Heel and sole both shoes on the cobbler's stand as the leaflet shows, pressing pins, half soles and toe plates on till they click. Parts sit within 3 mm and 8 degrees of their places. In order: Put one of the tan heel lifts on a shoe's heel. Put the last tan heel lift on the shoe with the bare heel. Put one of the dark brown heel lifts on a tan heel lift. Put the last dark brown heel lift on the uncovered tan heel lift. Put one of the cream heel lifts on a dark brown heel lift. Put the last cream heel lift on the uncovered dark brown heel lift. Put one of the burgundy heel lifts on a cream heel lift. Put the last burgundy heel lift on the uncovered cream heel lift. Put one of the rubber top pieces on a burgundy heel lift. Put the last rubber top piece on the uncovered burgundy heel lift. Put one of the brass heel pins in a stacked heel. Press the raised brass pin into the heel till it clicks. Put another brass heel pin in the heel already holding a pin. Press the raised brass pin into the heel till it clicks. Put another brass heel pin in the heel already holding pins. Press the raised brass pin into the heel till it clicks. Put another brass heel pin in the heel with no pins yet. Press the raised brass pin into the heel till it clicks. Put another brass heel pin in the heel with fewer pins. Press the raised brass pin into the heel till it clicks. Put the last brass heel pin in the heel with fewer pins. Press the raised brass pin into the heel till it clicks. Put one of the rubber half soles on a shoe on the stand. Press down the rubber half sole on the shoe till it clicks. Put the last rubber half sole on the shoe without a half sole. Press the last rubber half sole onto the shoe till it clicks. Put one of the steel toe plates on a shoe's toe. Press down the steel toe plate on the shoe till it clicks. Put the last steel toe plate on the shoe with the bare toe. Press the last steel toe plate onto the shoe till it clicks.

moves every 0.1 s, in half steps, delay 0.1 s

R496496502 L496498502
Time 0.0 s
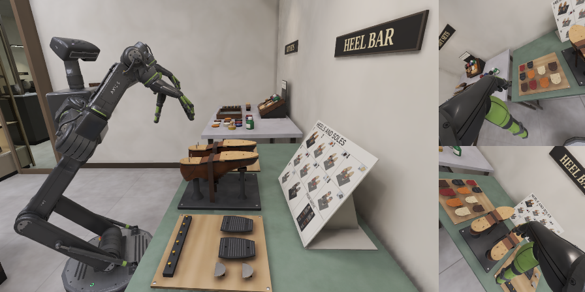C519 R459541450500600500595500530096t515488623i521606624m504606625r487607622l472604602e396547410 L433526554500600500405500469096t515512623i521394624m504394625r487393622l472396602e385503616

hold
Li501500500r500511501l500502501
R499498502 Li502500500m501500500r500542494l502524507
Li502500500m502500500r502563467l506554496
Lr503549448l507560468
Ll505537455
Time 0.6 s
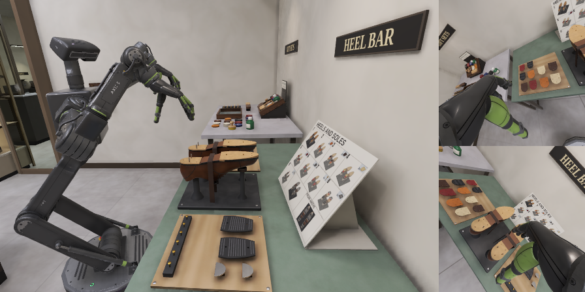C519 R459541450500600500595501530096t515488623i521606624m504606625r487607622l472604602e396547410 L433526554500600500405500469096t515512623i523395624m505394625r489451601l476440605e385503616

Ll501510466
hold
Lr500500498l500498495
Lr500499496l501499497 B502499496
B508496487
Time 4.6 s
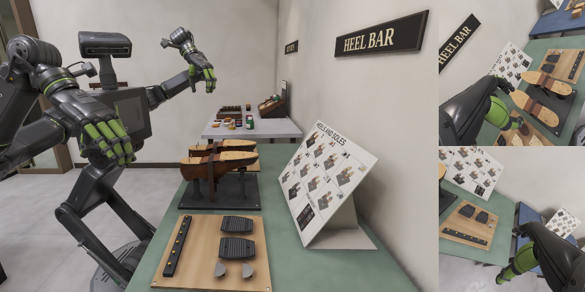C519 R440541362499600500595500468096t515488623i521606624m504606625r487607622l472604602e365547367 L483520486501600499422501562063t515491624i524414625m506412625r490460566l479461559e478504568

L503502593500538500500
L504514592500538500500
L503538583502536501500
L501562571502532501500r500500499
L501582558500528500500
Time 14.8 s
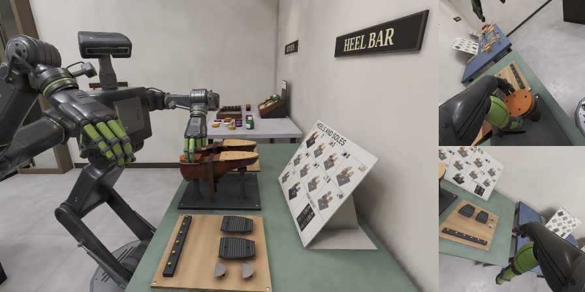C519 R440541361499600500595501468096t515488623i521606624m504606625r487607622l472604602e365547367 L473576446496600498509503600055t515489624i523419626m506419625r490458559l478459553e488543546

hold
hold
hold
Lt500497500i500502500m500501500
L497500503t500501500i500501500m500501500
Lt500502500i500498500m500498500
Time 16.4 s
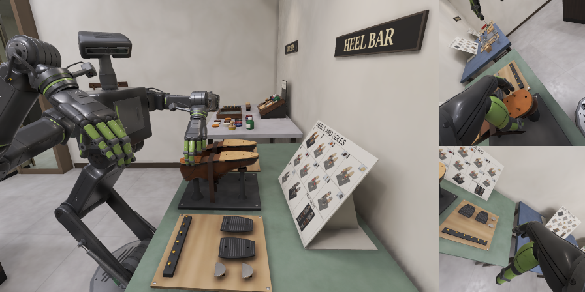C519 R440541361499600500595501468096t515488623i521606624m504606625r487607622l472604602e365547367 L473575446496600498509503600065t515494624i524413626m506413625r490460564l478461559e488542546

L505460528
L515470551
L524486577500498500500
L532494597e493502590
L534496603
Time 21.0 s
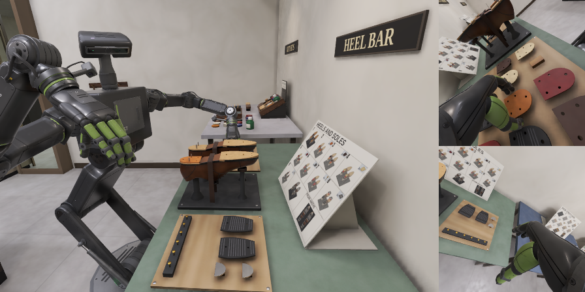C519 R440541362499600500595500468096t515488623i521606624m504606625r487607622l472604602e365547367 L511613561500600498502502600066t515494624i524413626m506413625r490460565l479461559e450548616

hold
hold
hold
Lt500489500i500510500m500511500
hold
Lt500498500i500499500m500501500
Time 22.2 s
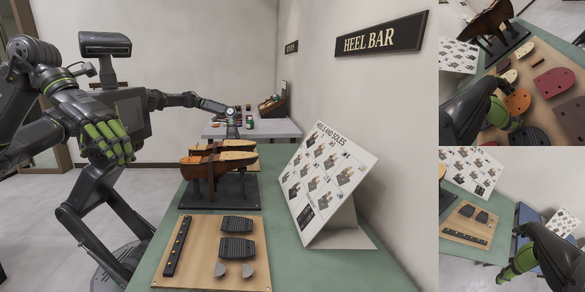C519 R440541362499600500595500468096t515488623i521606624m504606625r487607622l472604602e365547367 L511614561501600498502502600055t515488625i524418625m506418626r491460562l479461556e450547616

L500488500i500502500m500503499
L498468499
L495450491r499499499l500499499
L486440476
L476438454
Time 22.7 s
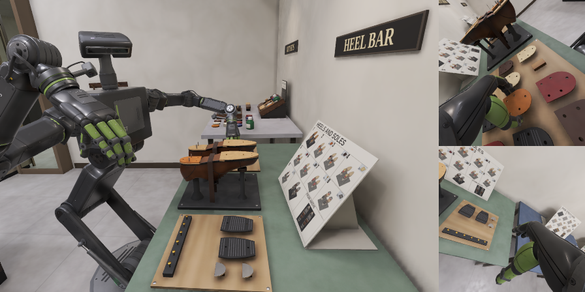C519 R440541362499600500595501468096t515488623i521606624m504606625r487607622l472604602e365547367 L511608560501600498502502600055t515488625i524418625m506418625r490459560l479459554e449546617

L469438435500502500500
L466438425500504500500
L464438421
L463438420499502502500
L463440420499504502500
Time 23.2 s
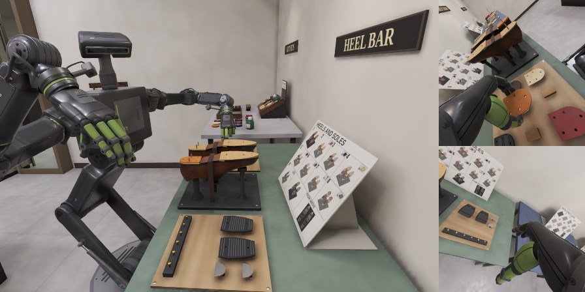C519 R440541362499600500595501468096t515488623i521606624m504606625r487607622l472604602e365547367 L503592543501600498504502600055t515488625i524418625m506418625r490459559l478459554e451544616

L464440421
L463440420500502500500e540494471
L463440420498502499500e543488468
L462442421498504499500e546492460
L460450417
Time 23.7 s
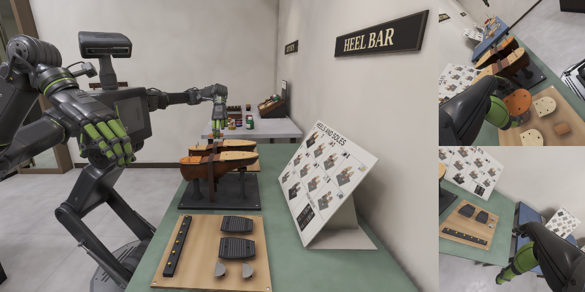C519 R440541362499600500595501468096t515488623i521606624m504606625r487607622l472604602e365547367 L494576521501600498506502600055t515488625i524418625m506418625r490459559l478459554e461543609

L458460410499504502500
L456474406
L456488406498504499500
L459496411
L463500422497502500500
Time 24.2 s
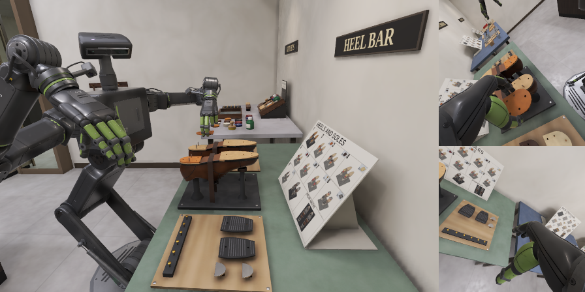C519 R440541362499600500595501468096t515488623i521606624m504606625r487607622l472604602e366547367 L482567496501600498510502600055t515488625i524418625m506418625r490459559l478459554e475542592

L469506443
L481512466498502499500e513498472
L490516487
L495516496
L496514502
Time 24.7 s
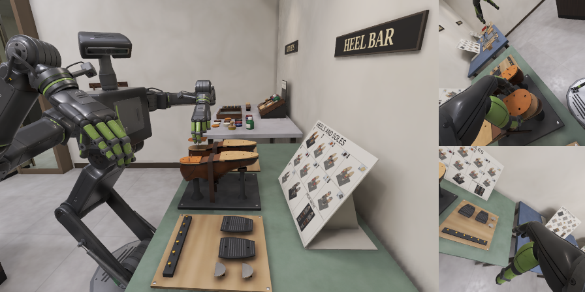C519 R440541362499600500595501468096t515488623i521606624m504606625r487607622l472604602e365547367 L476570482501600497511503599055t515488625i524418625m506418625r490459559l478459554e482542580

hold
L500500503
hold
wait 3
L499498504
hold
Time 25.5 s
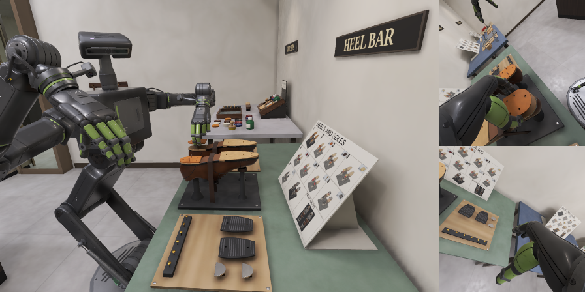C519 R440541361499600500595501468096t515488623i521606624m504606625r487607622l472604602e365547367 L476571482501600497511503599055t515488625i524418625m506418625r490459559l478459554e481543580

L499498504
hold
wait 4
L499502502502498501500
L499504502505498504500
L499506502
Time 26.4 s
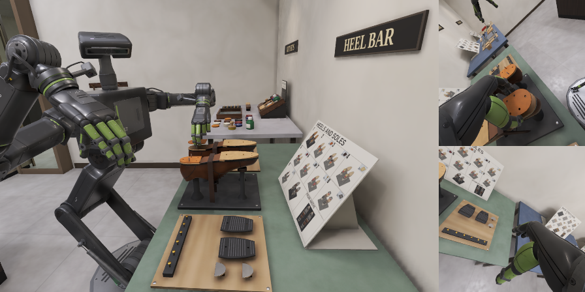C519 R440541362499600500595500468096t515488623i521606624m504606625r487607622l472604602e365547367 L476572482500600498510502599055t515488625i524418625m506418625r490459559l478459554e482543580

L497508503
L499514504
L499518504
L497516503
L497510503
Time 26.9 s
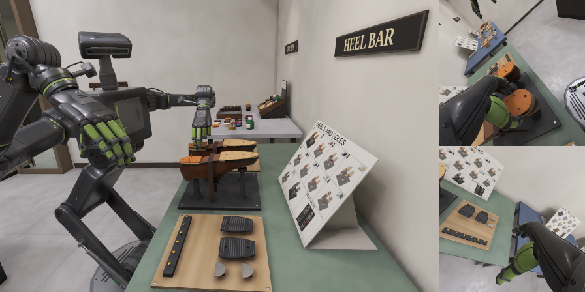C519 R440541362499600500595501468096t515488623i521606624m504606625r487607622l472604602e365547367 L476576482499600499510501599055t515488625i524418625m506418625r490459559l478459554e481545580

L499504502
hold
Lt499494499
hold
Lt499495500m500502500
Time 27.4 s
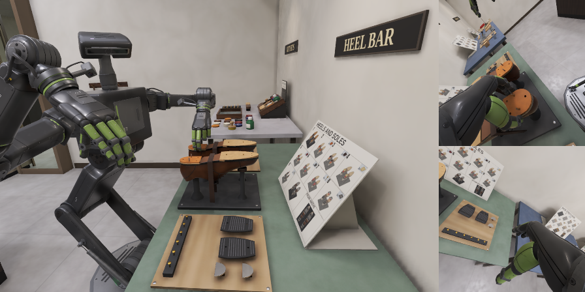C519 R440541361499600500595500468096t515488623i521606624m504606625r487607622l472604602e365547367 L476577482499600499510501599055t515488625i524418625m506418625r490459559l478459554e481545580

Lt500499500i500501500m500501500
L500500503t501501500i500499500m500499500
Lt501503500i500496500m500497500
Lt501504500i500495500m500495500
hold
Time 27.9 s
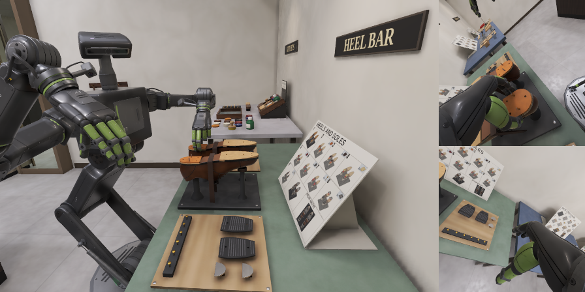C519 R440541361499600500595501468096t515488623i521606624m504606625r487607622l472604602e365547367 L476577482499600499510501599059t515490624i524415625m506416625r490459559l478459554e481545580

Lm500498500r500500502l500500502
Lt500501500r500501505
Ll501502503
Lr500501503l501502503
L499492502r500500502l501501503
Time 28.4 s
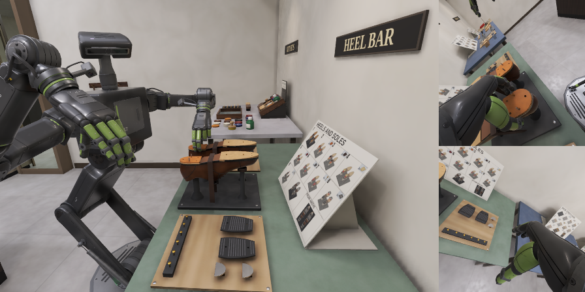C519 R440541362499600500595500468096t515488623i521606624m504606625r487607622l472604602e365547367 L476577482499600499510501599065t515493624i524413625m506413625r490460564l479460557e481545580

L497476503l500500502
L501462506r500500501l500500501
L510458516
L524462528
L544476547500502500500
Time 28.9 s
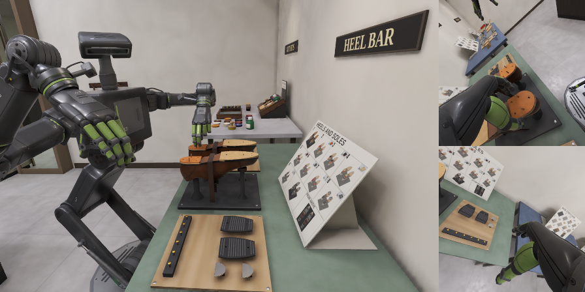C519 R440541361499600500595501468096t515488623i521606624m504606625r487607622l472604602e365547367 L477571483500600499510501599065t515493624i524413625m506413625r490460566l478461559e481543581

L560488566500504500500
L569498576500504500500
L571504577500504500500e473502548
L566522571
L558544564500504500500
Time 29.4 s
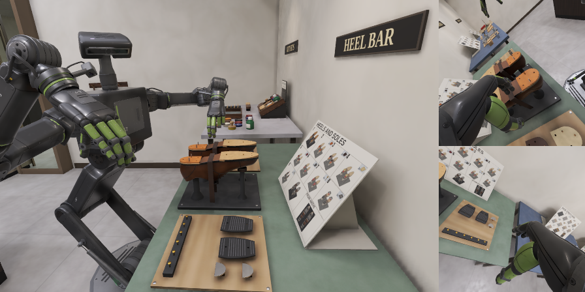C519 R440541362500600500595500468096t515488623i521606624m504606625r487607622l472604602e365547367 L493568500499600499513501599065t515493624i524413625m506413625r490460566l478461559e476543592

L547570552
L538586542498502499500
L532594537500502497500
L529594537501504498500
L526588532e491522505
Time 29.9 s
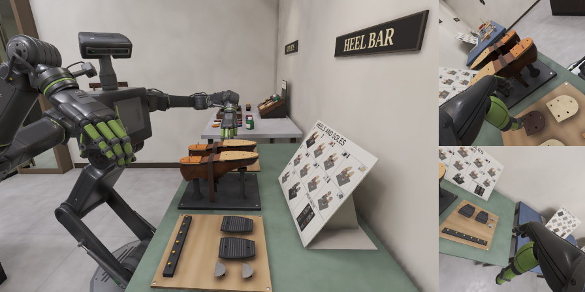C519 R440541362499600500595500468096t515488623i521606624m504606625r487607622l472604602e365547367 L507590514500600498516502599065t515493624i524413625m506413625r490460566l478461559e470552598

L519580524498502499500
L511562515
L504546508
L500530503
L499518502
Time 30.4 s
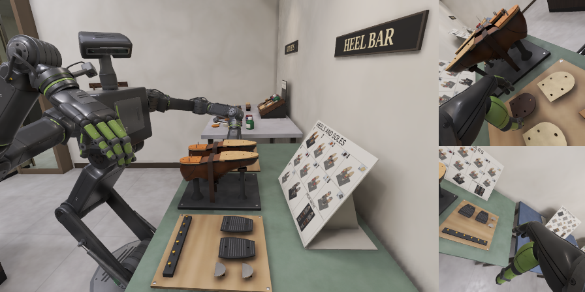C519 R440541362499600500595501468096t515488623i521606624m504606625r487607622l472604602e365547367 L510608519500600498518502598065t515493624i524413625m506413625r490460566l478461559e468557598

L499508502
hold
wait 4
L498498499
hold
hold
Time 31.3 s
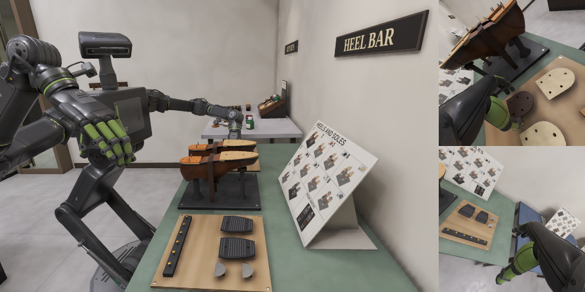C519 R440541362499600500595501468096t515488623i521606624m504606625r487607622l472604602e365547367 L510610518500600498518502598065t515493624i524413625m506413625r490460566l478461559e468557598

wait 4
L500504503
L499510504
L499514502
L499514502
L499510502
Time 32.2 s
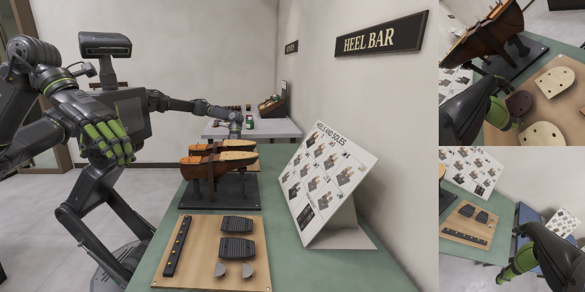C519 R440541362499600500595501468096t515488623i521606624m504606625r487607622l472604602e365547367 L511612518500600498518502598065t515493624i524413625m506413625r490460566l478461559e468558597

L499506502
hold
hold
hold
Lt500489500i500511500m500511500
Lt500496500i500502500m500502500
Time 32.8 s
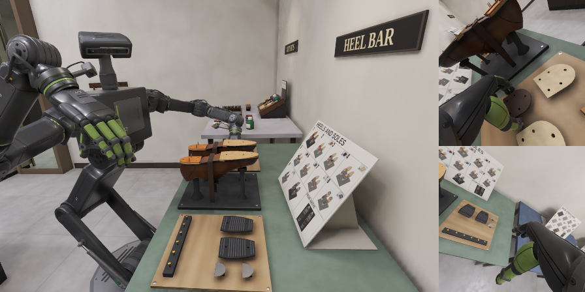C519 R440541362499600500595501468096t515488623i521606624m504606625r487607622l472604602e365547367 L511614518500600498518502598065t515493624i524413625m506413625r490460566l478461559e468559597

Lt500497500i500503500m500503500
Lt500498500i500501500m500501500
Lt500495500i499504500m500505500r500499498l500500498
Lr500500497
Lt500494499m500503499r500500497l501500497
Lr500500497
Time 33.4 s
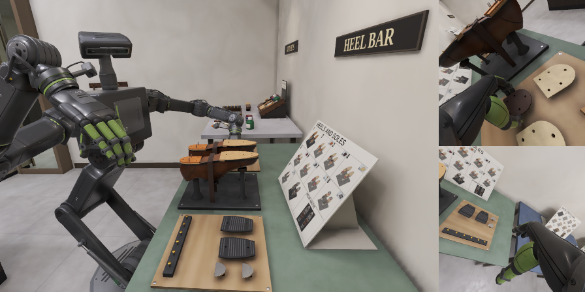C519 R440541362499600500595501468096t515488623i521606624m504606625r487607622l472604602e365547367 L511614518500600498518502598054t515488625i523419626m506419626r490460564l478461557e468559597

Li500503499r500500497l501499498
Li500503500l500499498
hold
L497486500t500494500m500503500r500499498
L497466500
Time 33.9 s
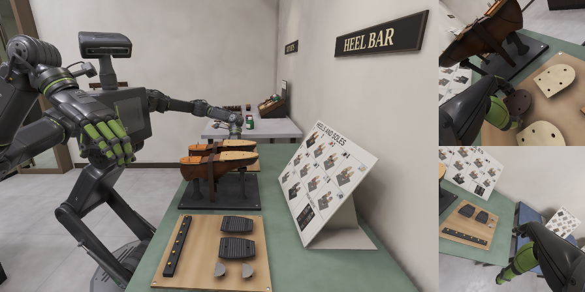C519 R440541362499600500595501468096t515488623i521606624m504606625r487607622l472604602e365547367 L511614518500600498518502598054t515488624i523419626m506419625r490460560l479460554e468559597

L495438496
L493412486500498500500
L488396477e514460496
L483392470500498500500
L480392468
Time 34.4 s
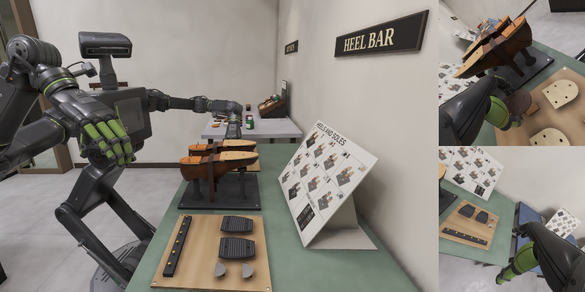C519 R440541362499600500595501468096t515488623i521606624m504606625r487607622l472604602e365547367 L509596515500600498517502599054t515488624i523419626m506419625r490459559l479460554e470552598

L478392464499498502500
L472402456500496503500
L466420443
L459446427500498500500
L451472412e529482449
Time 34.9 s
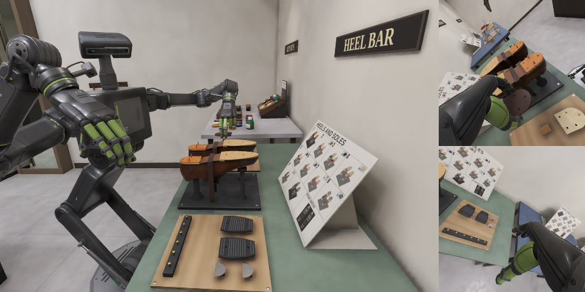C519 R440541362499600500595501468096t515488623i521606624m504606625r487607622l472604602e365547367 L503570503499600498514502599054t515488624i523419626m506419625r490459559l479460554e476544591

L446490406
L447498404500498500500
L446502403
L446500403497498500500
L446500403e520488420
